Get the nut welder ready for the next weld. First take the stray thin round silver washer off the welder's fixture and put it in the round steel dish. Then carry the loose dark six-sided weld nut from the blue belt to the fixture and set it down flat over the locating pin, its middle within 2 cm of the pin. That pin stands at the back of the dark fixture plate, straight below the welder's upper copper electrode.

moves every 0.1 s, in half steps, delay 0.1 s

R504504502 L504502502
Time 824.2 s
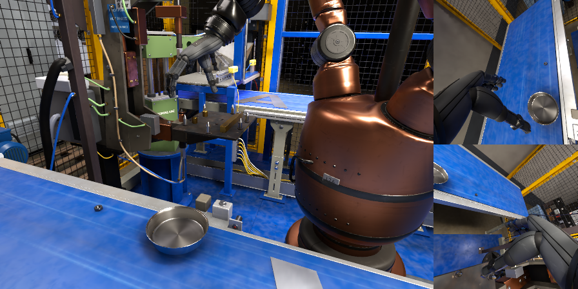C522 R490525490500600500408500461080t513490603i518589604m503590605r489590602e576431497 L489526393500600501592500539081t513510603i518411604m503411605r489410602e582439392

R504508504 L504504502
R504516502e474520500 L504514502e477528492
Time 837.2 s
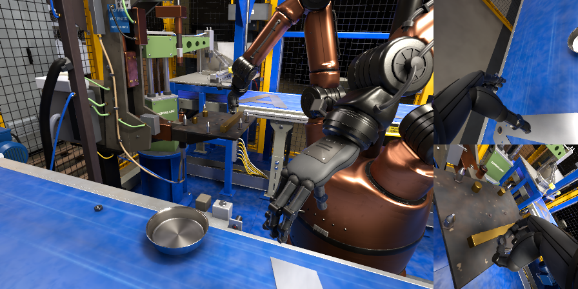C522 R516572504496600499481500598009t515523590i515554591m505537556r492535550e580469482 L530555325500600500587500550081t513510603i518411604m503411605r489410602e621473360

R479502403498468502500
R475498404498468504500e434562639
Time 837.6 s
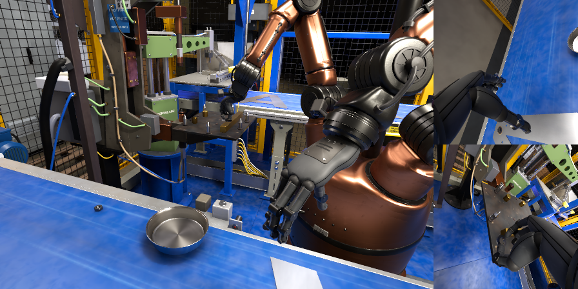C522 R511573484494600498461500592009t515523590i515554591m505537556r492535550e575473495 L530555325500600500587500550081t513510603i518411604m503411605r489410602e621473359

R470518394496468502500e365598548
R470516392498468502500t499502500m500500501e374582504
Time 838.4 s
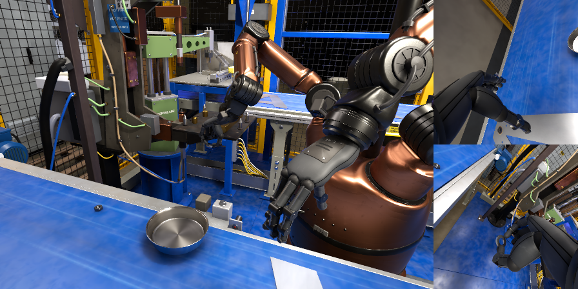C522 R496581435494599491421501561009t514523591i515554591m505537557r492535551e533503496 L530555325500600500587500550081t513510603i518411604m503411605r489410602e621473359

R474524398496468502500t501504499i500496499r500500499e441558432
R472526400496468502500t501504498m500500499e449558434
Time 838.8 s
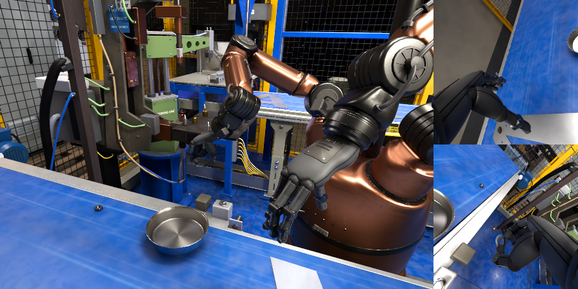C522 R491585415496599488410501543009t515523591i515554592m505537557r492535550e525511486 L530555325500600500587500550081t513510603i518411604m503411605r489410602e621473359

R472522402496468502500r500501498e471550432
R472522402496468504500e475552432
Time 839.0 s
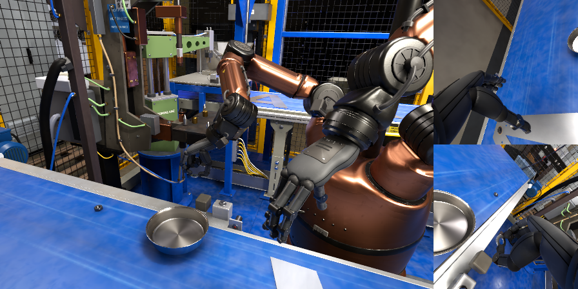C522 R487588402497599486404501530010t515523591i515554592m505538555r492535549e521517475 L530555325500600500587500550081t513510603i518411604m503411605r489410602e621473359

R472524402496470504500m500500499e479554431
R473530408496470502500e483556433
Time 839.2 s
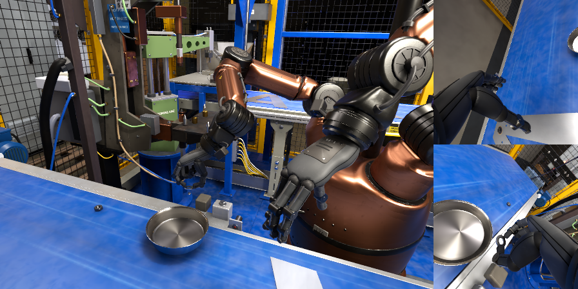C522 R484590393497599485402500521010t515523591i515554592m505538555r492536548e520519472 L530555325500600500587500550081t513510603i518411604m503411605r489410602e621473360

R478544423496476502500e486562443
R484558445496482502500
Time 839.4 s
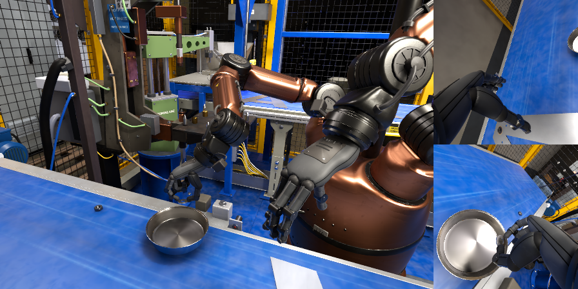C522 R482594383498599484401500510010t515523591i515554592m505538554r492536548e518524465 L530555325500600500587500550081t513510603i518411604m503411605r489410602e621473360

R490566469496488500500
R495564486
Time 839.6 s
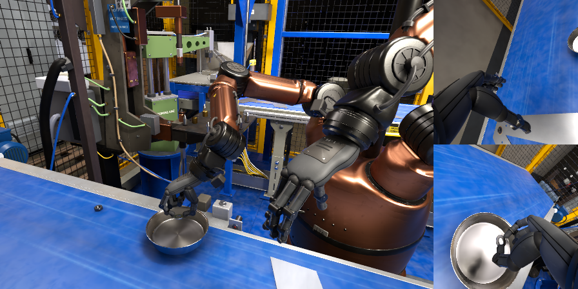C522 R480603377499599483400500504010t515523591i515554592m505538554r492536548e517532459 L530555325500600500587500550081t513510603i518411604m503411605r489410602e621473360

R500552496
R504538500
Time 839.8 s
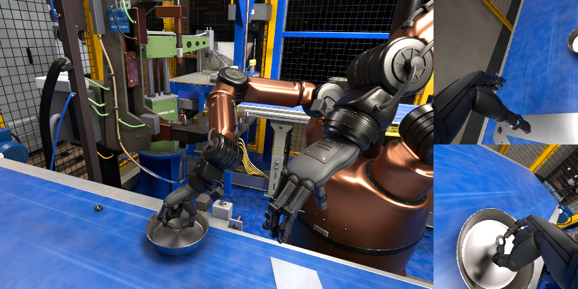C522 R480608376500599483400500503010t515523591i515554592m505538554r492536548e516534458 L530555325500600500587500550081t513510603i518411604m503411605r489410602e621473360

R504520502
hold
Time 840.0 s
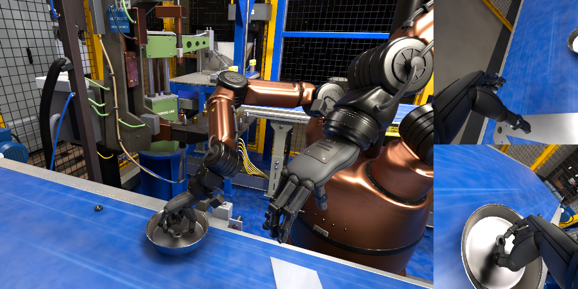C522 R480611376499598483400500503010t515523591i515554592m505538554r492536548e516537457 L530555325500600500587500550081t513510603i518411604m503411605r489410602e621473359

Rt500504499
Rt500503499i501497498m500500501r500499501
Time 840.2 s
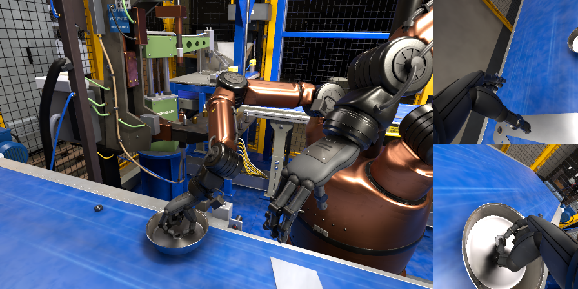C522 R480611376499598483400500503010t515523591i515554592m505538554r492536548e516537457 L530555325500600500587500550081t513510603i518411604m503411605r489410602e621473359

hold
Rm500499502r500499502
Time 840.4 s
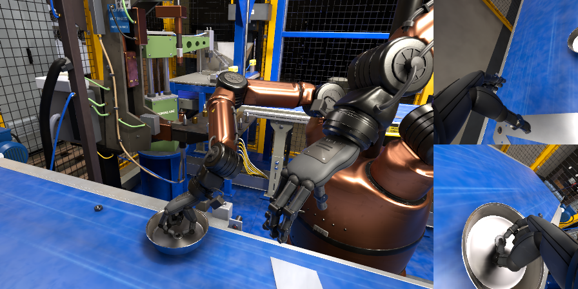C522 R480611376499598483400500503010t515523591i515554592m505537555r492535549e516537457 L530555325500600500587500550081t513510603i518411604m503411605r489410602e621473359

Ri500497499
R502500504
